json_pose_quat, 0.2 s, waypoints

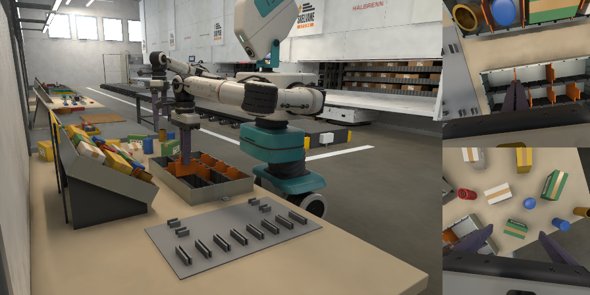R 413 -367 1037, 0 0 -100, -50 -87 0, 128. L 441 95 951, 0 0 -100, 12 -99 0, 2. Base. Camera 747 1058 1259, -40 -88 -25, -91 41 1
{"right": {"position": [0.413, -0.367, 1.037], "rotation": [0.001, 0.967, -0.256, 0.000], "gripper": 0.128}, "left": {"position": [0.441, 0.095, 0.951], "rotation": [0.001, 0.998, 0.059, 0.002], "gripper": 0.002}, "base": [0.000, 0.000, 0.000]}

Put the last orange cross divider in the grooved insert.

{"right": {"position": [0.412, -0.367, 1.037]}, "left": {"position": [0.442, 0.094, 0.945], "rotation": [-0.003, 0.998, 0.059, 0.000], "gripper": 0.000}}
